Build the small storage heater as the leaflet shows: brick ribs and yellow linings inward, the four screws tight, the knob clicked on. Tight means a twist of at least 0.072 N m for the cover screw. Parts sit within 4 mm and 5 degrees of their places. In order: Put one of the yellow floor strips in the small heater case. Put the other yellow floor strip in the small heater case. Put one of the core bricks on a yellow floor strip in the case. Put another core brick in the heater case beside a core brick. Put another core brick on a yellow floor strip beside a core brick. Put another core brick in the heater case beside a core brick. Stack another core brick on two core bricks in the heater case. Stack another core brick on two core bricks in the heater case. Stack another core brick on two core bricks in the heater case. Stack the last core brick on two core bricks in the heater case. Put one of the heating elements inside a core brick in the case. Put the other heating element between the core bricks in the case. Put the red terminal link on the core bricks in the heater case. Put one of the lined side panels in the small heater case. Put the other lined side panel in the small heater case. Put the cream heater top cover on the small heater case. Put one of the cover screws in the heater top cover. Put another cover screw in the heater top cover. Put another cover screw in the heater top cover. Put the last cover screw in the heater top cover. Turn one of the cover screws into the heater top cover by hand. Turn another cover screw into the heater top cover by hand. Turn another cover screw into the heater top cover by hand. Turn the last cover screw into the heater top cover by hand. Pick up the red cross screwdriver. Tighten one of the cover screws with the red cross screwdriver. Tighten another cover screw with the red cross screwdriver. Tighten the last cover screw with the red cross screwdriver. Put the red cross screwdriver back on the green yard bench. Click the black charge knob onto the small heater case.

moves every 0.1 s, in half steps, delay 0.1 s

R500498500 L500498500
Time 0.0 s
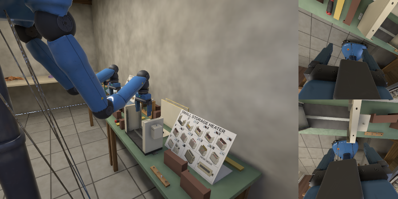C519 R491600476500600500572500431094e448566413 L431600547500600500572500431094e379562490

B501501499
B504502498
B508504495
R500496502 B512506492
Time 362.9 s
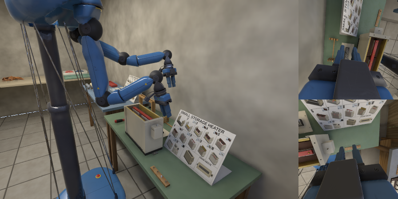C519 R529595456530595499555482419027e436570459 L543570527518594471415500448026e451521547

B533484500
B531484500
B530485500
B528486500
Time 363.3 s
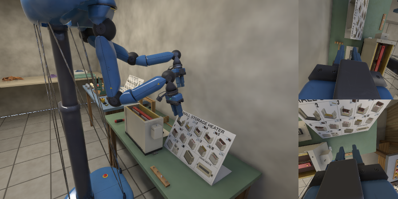C519 R546595457530595498555482419027e453570461 L560570528517594471415500448026e468521549

B525487500
B521489500
B518491500
B515492500
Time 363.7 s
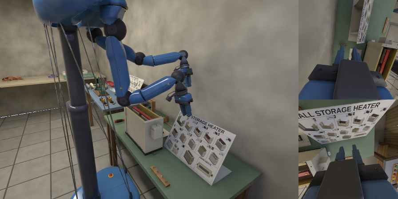C519 R558595458530596499555482419027e465570462 L572570529517594471415500448026e480521550

B512494500
B508496500
hold
hold
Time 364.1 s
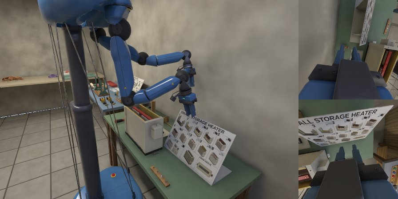C519 R563595459530596499555482419027e471570462 L577570530517594471415500448026e486521551

hold
hold
hold
hold
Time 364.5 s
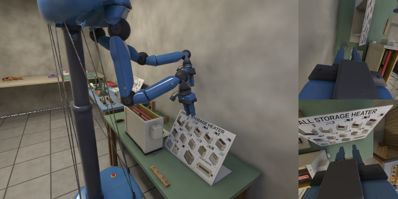C519 R562594459530595499555482419027e471570462 L576569530518594471415500448026e486521550

R502500500 L497516507500500500505
L490534514500500500506
L482556522
L473574530498500500511
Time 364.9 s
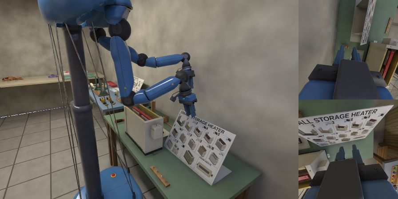C519 R562595458530595499555482419027e471570462 L575575532518594471415500448030e485523551

L468584533
L466584533500500498504
L463584532
L461584530500500500505
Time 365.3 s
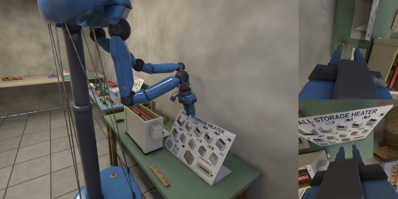C519 R562595459530595499555482419027e471570462 L568595539518594470415500448041e479533555

L457582531
L455580529500500500504
L450578528
L446576527500498500505
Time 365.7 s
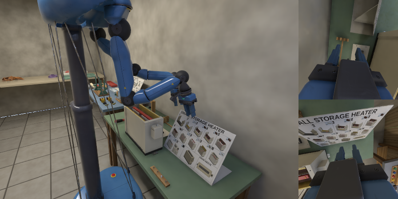C519 R562595458530595499555482419027e471570462 L558614546518594470415499448050e471543558

L444576525
L444574525500498500504
L439572522
L437570520500500500504
